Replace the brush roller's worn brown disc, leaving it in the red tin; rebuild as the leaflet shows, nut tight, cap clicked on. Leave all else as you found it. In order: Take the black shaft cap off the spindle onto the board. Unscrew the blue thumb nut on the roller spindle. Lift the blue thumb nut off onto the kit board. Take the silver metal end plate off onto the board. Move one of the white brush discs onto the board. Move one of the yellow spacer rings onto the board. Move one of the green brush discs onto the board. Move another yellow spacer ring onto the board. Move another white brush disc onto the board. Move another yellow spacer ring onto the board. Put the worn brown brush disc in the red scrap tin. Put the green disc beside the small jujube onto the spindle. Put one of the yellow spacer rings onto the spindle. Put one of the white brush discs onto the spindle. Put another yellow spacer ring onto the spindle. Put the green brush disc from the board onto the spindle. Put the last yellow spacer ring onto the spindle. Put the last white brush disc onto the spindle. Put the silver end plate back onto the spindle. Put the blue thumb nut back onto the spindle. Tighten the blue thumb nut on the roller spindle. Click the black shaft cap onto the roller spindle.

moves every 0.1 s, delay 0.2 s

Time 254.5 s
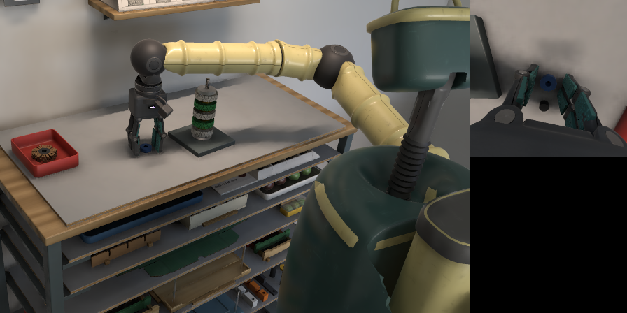C531 R467683553500600500411500454048e581632590

R500500499500500500460
R500500500500500500460
R500500500500500500473
hold
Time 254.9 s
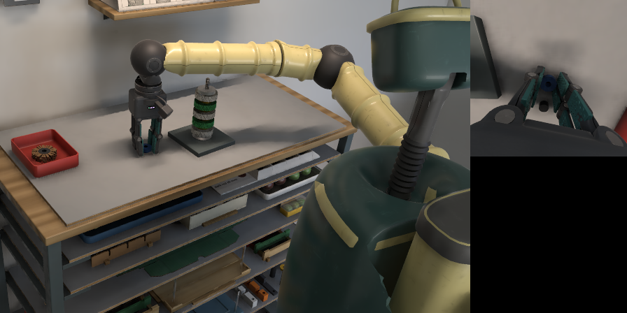C531 R467683553500600500411500454025e581632590

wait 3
R500495499
R500489499
R501482500
R501477500500499500500e501491498
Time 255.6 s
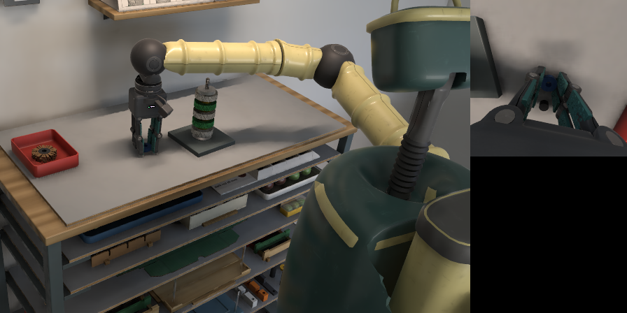C531 R467681553500600500411500454025e581630590

R500471500500496500500e500490497
R500467500500492500500e499487495
R500461500500489500500e499483494
R500455501500488500500
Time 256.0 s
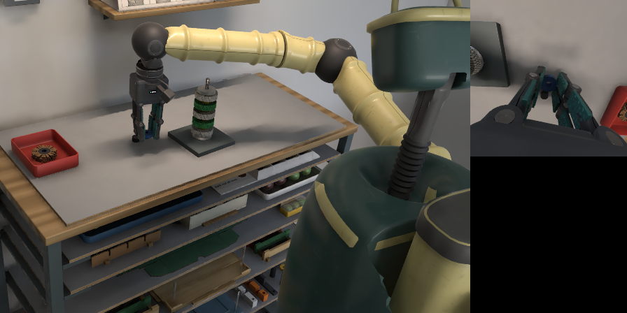C531 R467669553500600500414500448025e581625589

R500451500500487500500e502463487
R500451500500486500500e503459485
R501452501500486500500e505457483
R503456503500487500500e507464485
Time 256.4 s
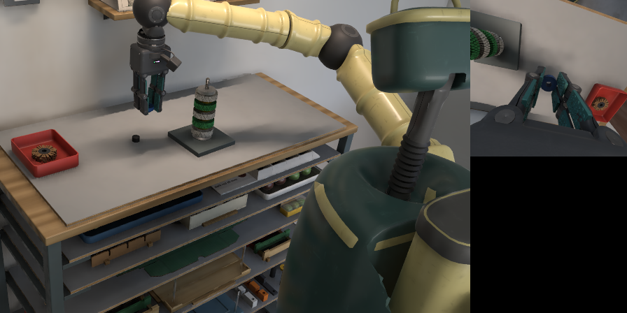C531 R467649553500600500426500433025e582612584

R510463507500486500500e513468489
R517472511500485500500e519477497
R525482516500484500500e525491507
R530491520500483500500e528502514
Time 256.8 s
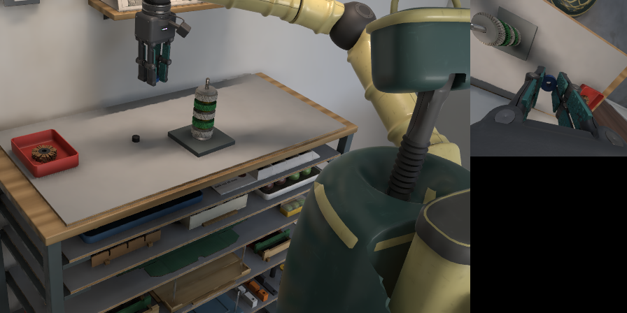C531 R471633556500600500442500418025e587598579

R533497524500483500500e531508517
R535499525500483499500e533510518
R537501525500483499500e534511518
R536501523500483499500e534511516
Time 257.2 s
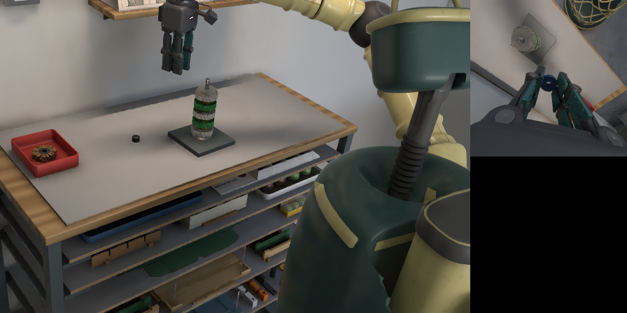C531 R484630564499600500462500407025e598599584

R530502519500486499500e527511512
R521502514500489499500
R512504508500493500500
R507506504
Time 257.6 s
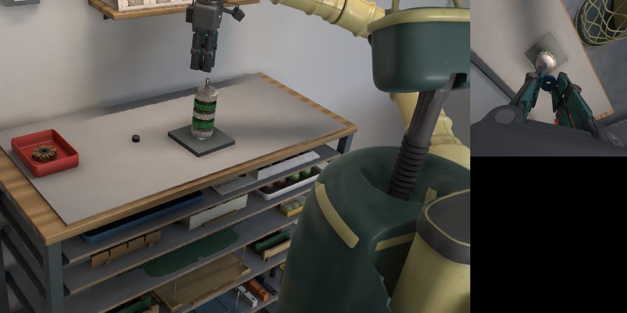C531 R499631573500600500486500401025e614605591

R504508502
R502509501500500499500
hold
hold
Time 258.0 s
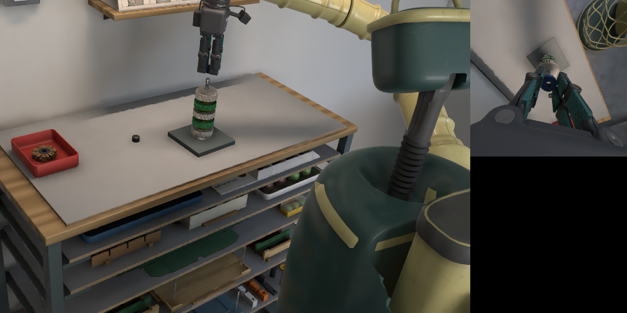C531 R502635575500600500489500401025e617606592

hold
R500500500
hold
R500502500
R501504499
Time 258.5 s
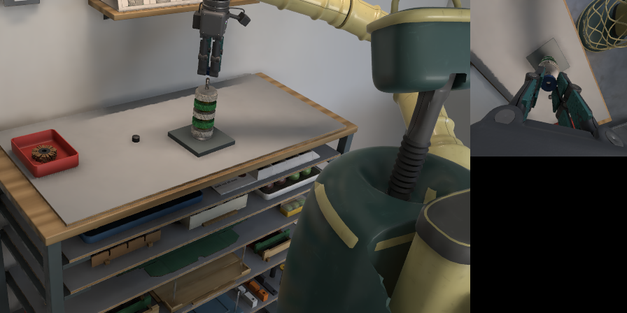C531 R502635575500600500489500401025e617607592

R501505499
R500505500
R500505500
R500504500
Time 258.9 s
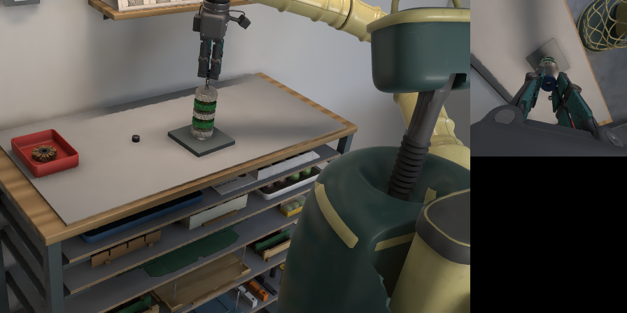C531 R502637575500600500489500401025e617607593

R500504500
R500505500e500506503
R499505500500500500500
hold
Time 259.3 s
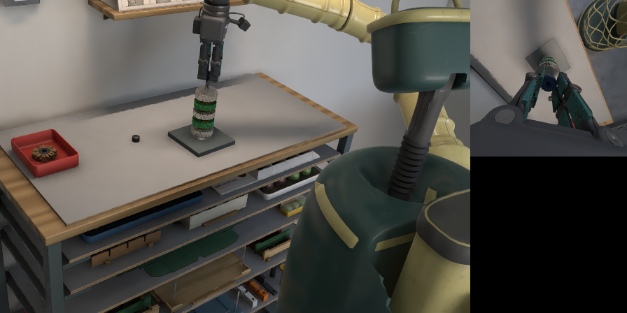C531 R502638575500600500489500401025e617608593

hold
R499503500
R499502500
R499501500
R499500500
hold
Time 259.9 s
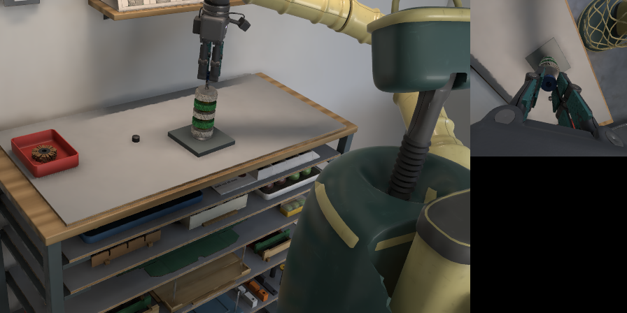C531 R502638575500600500489500401025e617608593

hold
R499500500
R499502500
hold
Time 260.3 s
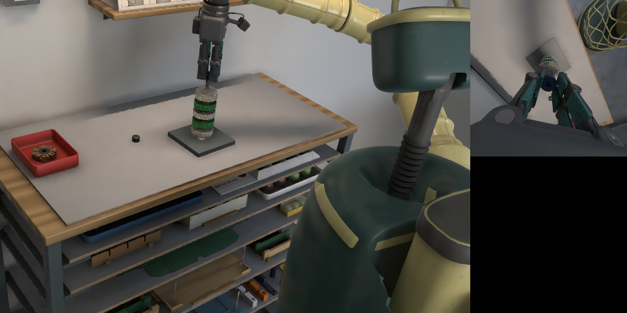C531 R501638575500600500489500401025e617608593

R500502499
hold
hold
hold
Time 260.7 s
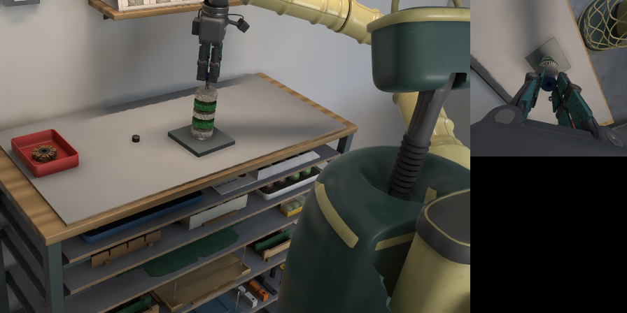C531 R501639575500600500489500401025e617609593

R500502500
R500504500
R500505500
R500505499
R500505499
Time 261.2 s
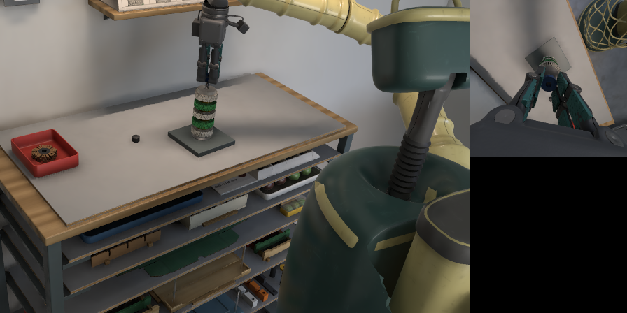C531 R501640575500600500489500401025e617609594

R500505500
R501504500
R501503500
R500502500
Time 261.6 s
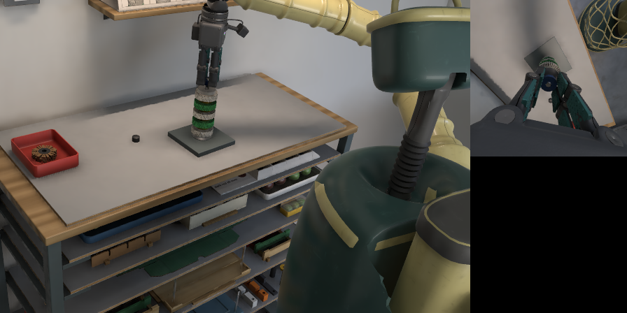C531 R501642575500600500489500401025e617610594

R500502500
hold
hold
R500501499500508500500e500501500
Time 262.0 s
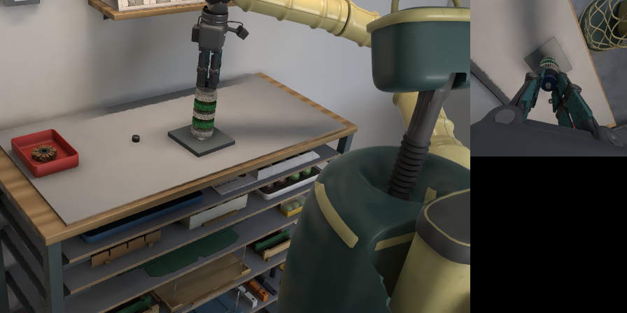C531 R501643575500600500489500401025e618610594

R500501499500517500500e501498499
R500501499500526500500e502493497
R500501499500534500500e503489496
R500501499500538500500e503487495
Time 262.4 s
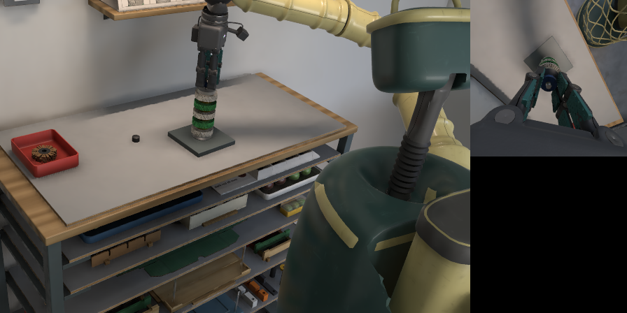C531 R501643575500600500477500403025e618610594

R500501499500538500500e503487495
R500501499500538500500e504487494
R500501499500538500500e504487494
R500501499500538500500e504487494
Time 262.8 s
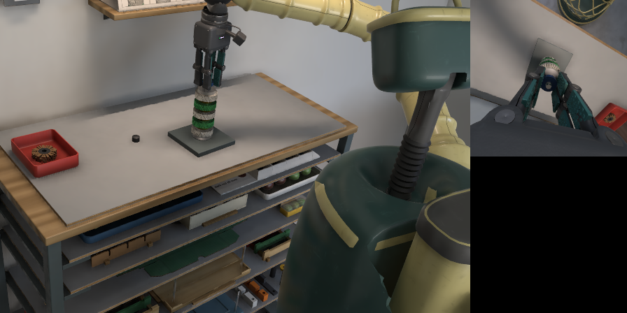C531 R501643575500600500426500433025e619603591

R500502499500538500500e504486493
R500502499500539500500e504486493
R500501499500539500500e503486493
R500501499500538500500e503486492
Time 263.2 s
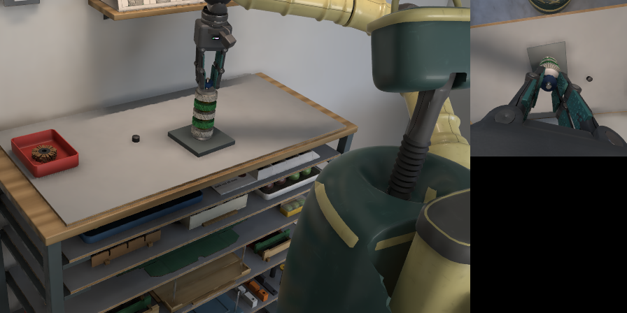C531 R501643575500600500403500477025e620599589

R500501499500538500500e503486491
R500502499500538500500e503485491
R501502499500538500500e503484491
R501501499500539500500e502484490
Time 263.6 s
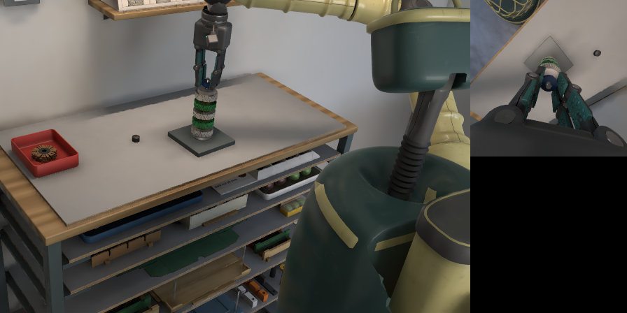C531 R501644575500600500409500540025e621591584

R501501499500538500500e502485489
R501501499500538500500e501484489
R501501499501538500500e501483488
R501501499501538500500e500483487
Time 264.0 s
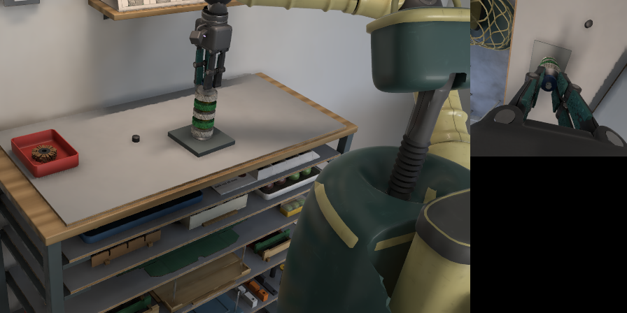C531 R501644575500600500439500579025e622586581

R501501499500537500500e500484487
R501501499500530500500e499486488
R501502499500522499500e499490491
R501502499500512499500e499495496
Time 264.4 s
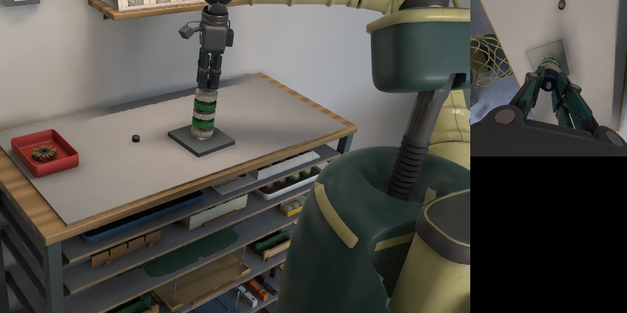C531 R501644575500600500497500600025e622578575

hold
hold
hold
R501502499500517500500
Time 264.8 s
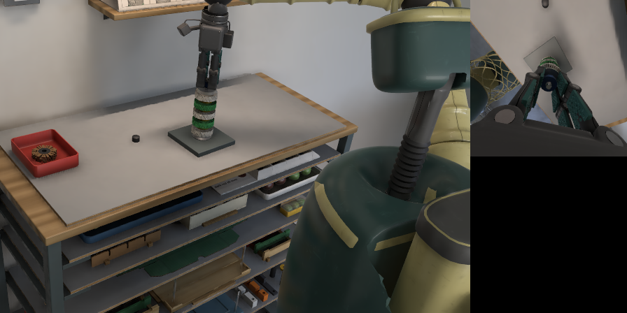C531 R501644575500600500512500599025e622576574

R501502499500535500500e498484485
R501502499500542499500e497482482
R501502499500542499500e496481481
R501502499500542499500e495480480
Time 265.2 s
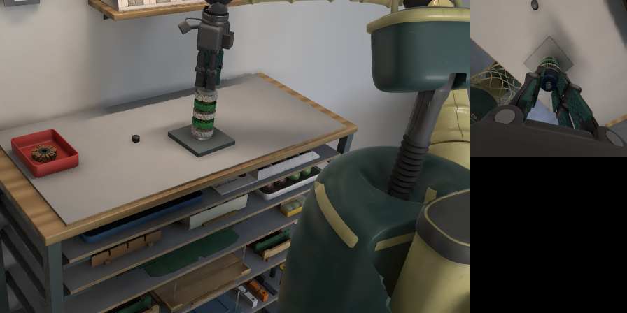C531 R501644575499600500543500590025e621571569

R501502499500543499500e495481478
R501502499500543499500e494481477
R501502499500543499500e493481476
R501502499500542499500e493481475
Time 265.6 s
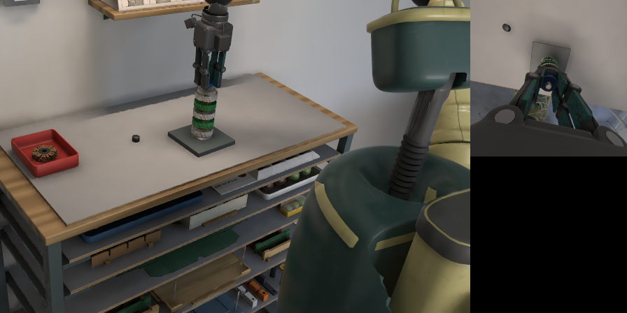C531 R501644575500600500584500554025e619564562

R501502499500542500500e492482474
R501502499500543500500e490482472
R501502499500543499500e489483472
R501502499500543499500e488484471
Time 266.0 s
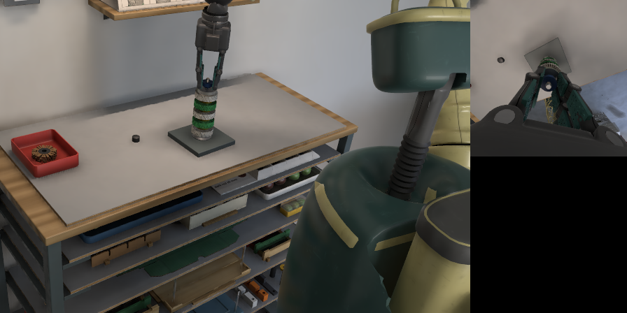C531 R502644575500600500600500493025e616557552

R501502499500542500500e487485469
R501502499500542500500e485486468
R501502499500543499500e484487468
R501502499500543499500e483488467
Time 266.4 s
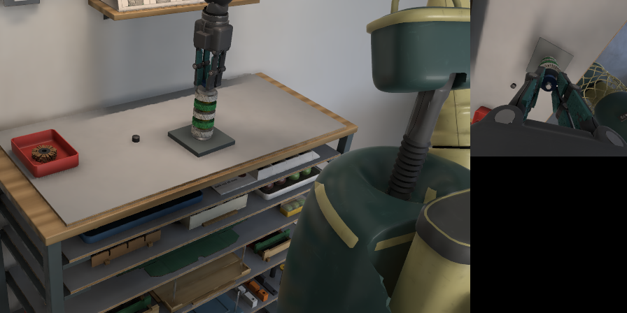C531 R502644575500600500576500435025e611550539

R501501499500541499500e482490467
R501501499500533499500e485493474
R501501499500524500500
R501501499500519500500
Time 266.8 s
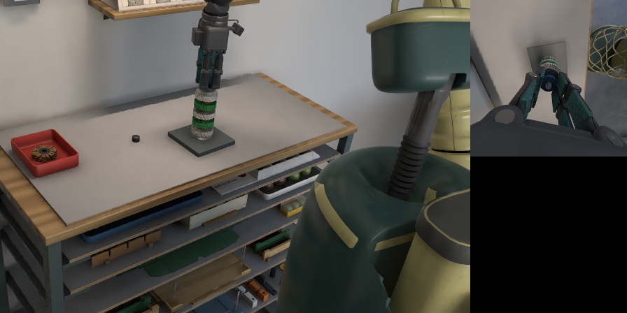C531 R502644575500600500524500403025e604545526

R501501499500517499500
R501501499500511499500
hold
hold
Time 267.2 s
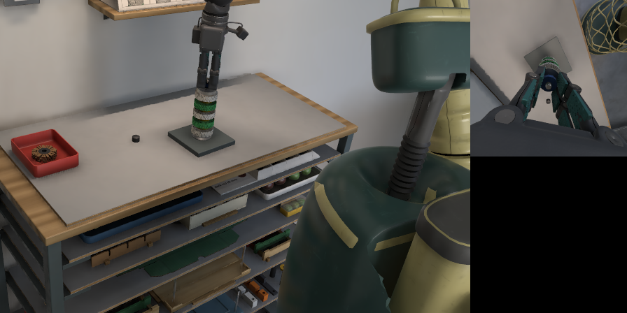C531 R502644575500600500492500400025e599543519

hold
R501500499500500499521
hold
hold
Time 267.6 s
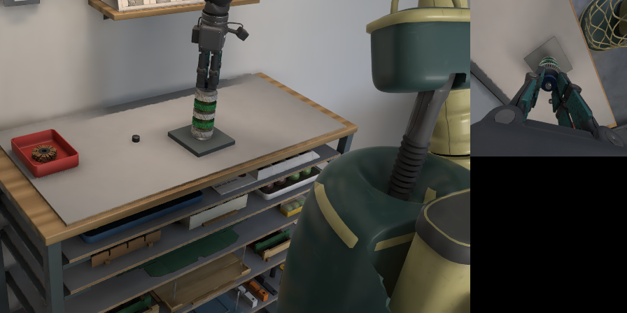C531 R502644575500600500488500401025e599543518

hold
R499500499500498500500
R499500500500492500500
R500500500500484500500
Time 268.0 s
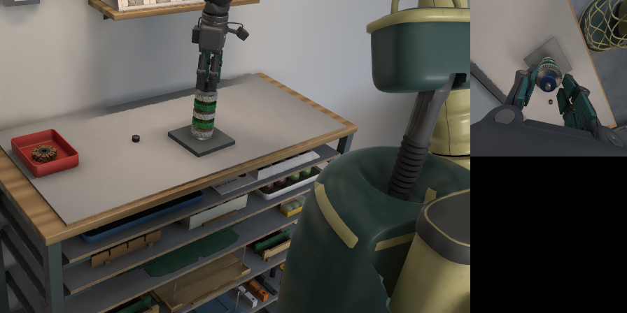C531 R502644575500600500489500401046e598543518

R500500500500474500500e514505523
R500500500500466500500e517507530
R500500500499460500500e518509533
R500500499499455500500e518512536
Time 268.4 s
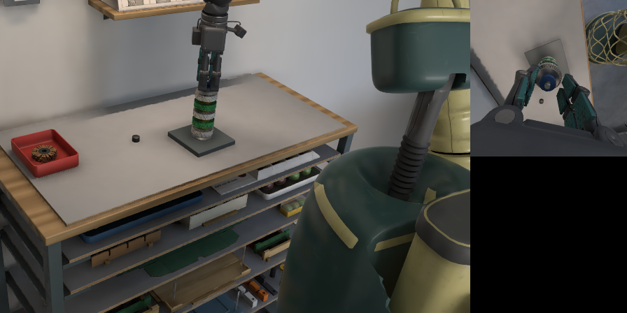C531 R502644575500600501526500403046e604545526

R500500500500452500500e518514537
R500499501500452500500e516516536
R500500500500452500500e514518535
R499501500500452500500e512519533
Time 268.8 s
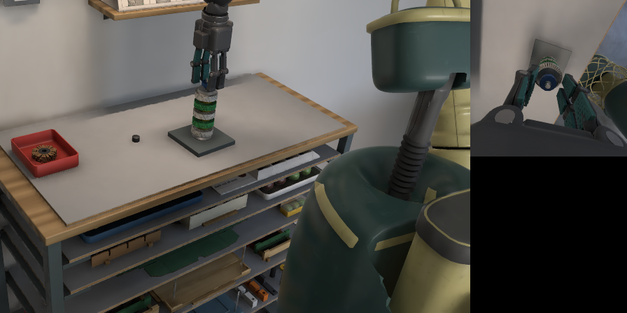C531 R502644575500600500577500436046e610549537

R500500500500452500500e511520532
R500500500500452500500e510521531
R500500499499453500500e508521529
R500500499499452499500e506522528
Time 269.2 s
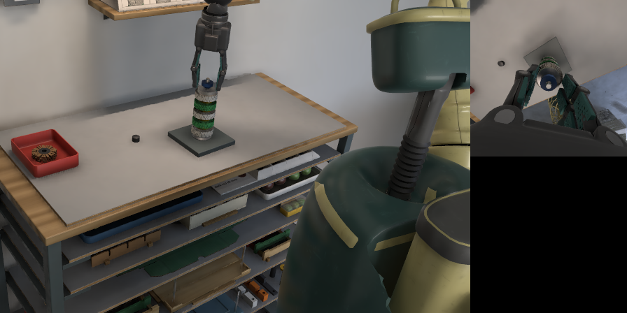C531 R502644575500600501600500503046e616557552

R500500500500452500500e505522527
R500501500500452500500e505522525
R500501500500452500500e504522523
R500501500500452500500e503523521
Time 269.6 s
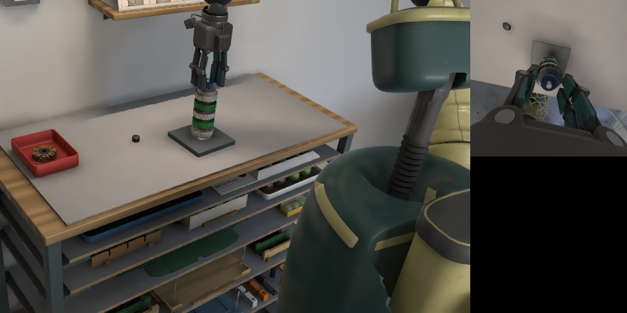C531 R502644575500600500573500568046e620566564

R500500500500452500500e502522520
R500500499500452500500e501522519
R500500499500452500500e500521518
R499501500500452500500e499522517
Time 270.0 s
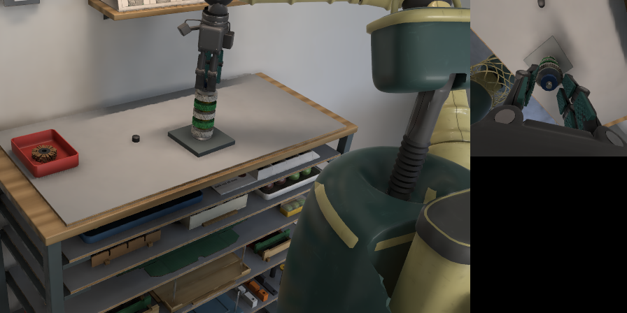C531 R502644575500600500509500600046e622576573

R500500500500452499500e498521516
R500500500500452499500e498521514
R499499500500452500500e498520513
R500500500500452500500e498520513
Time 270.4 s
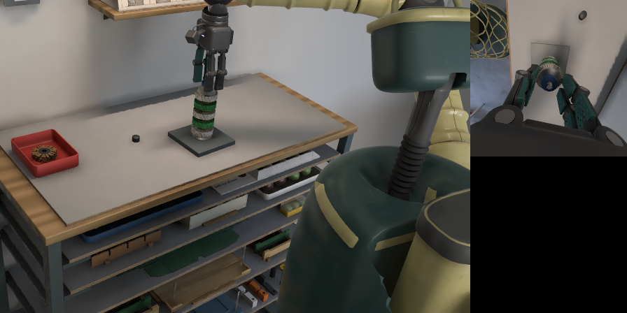C531 R502644575500600500434500575046e622587582

R500500500500452500500e498519512
R499501499500452500500e497519511
R500500499500452500500e496519510
R500500499500452500500e496518510
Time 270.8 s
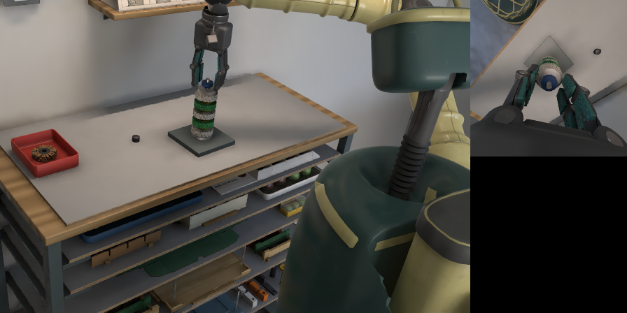C531 R502644575500600500401500512046e621596587

R500500500500452500500e496518509
R499501500500452500500e495517508
R500501500500452499500e495518508
R500500500500453499500e495516507
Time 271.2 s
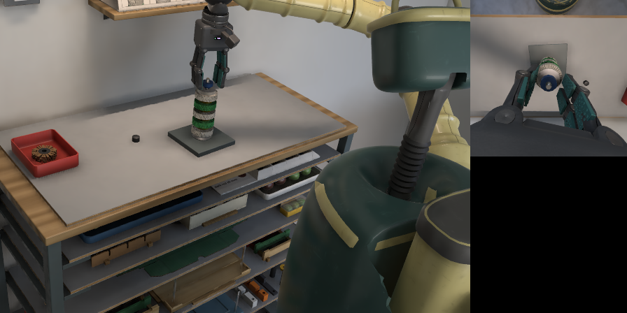C531 R502644575500600500413500451046e620601590

R500500500500457500500e496515506
R500500500500462500500e497513505
R500500499500471500500e497510504
R500500499500479500500
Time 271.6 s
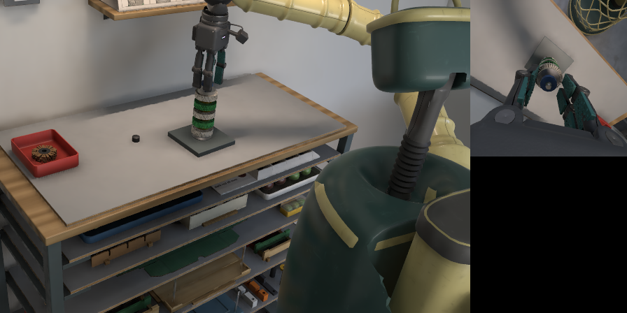C531 R502644575500600500469500405046e618610594

R500500499500488500500
R500500500
hold
R500500500500501500460
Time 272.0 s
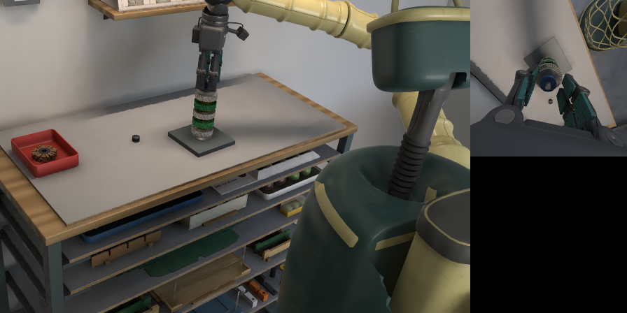C531 R502644575500600500489500401046e618612595

R500500500500500500460
R500499499500500500460
R500500499500500500474
hold
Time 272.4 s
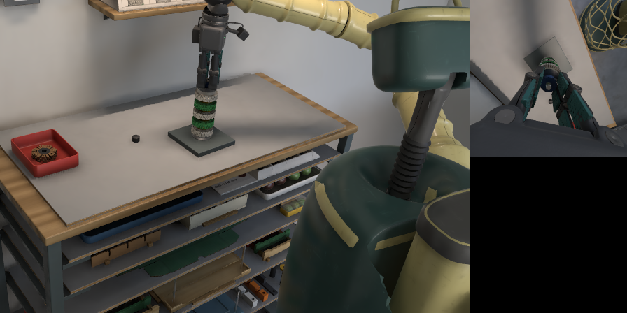C531 R502644575500600500489500401025e618612595

hold
R500501499500508499500
R500501499500517500500e500496498
R500502499500529500500e502493497
R500501499500538500500e503489495
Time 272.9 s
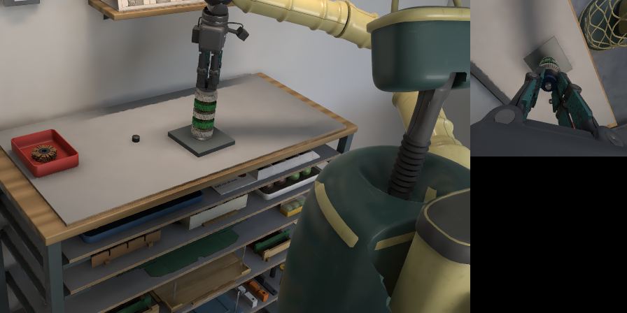C531 R502644575500600500485500401025e618611595

R500502499500542500500e503486494
R500502499500543500500e503486494
R500501499500543500500e503485494
R500501499500543500500e503485493
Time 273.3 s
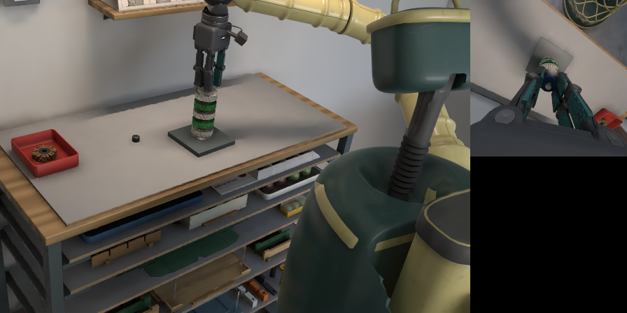C531 R502644575500600500438500421025e619607593

R500501499500543500500e503485493
R500501499500542500500e503485492
R501501499500542500500e503484492
R501501500500543500500e503484491
